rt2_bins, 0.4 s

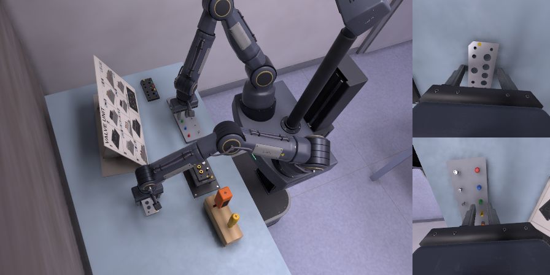R 377 -241 72, 0 0 -100, 100 -2 0, 26. L 641 43 16, 0 0 -100, 100 -1 0, 75. Base. Camera 773 490 1349, -30 -40 -86, -90 42 12

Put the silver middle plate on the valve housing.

0 128 128 128 128 128 128 194 128 129 128 128 128 128 74 128 128 128
